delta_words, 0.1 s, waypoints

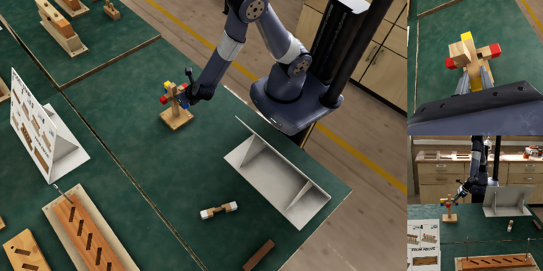R -100 950 843, -43 75 51, 76 0 65, 25. Base. Camera 1902, 0 83 56, 100 0 0

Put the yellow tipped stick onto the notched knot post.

R down 2 close 25 B500500500
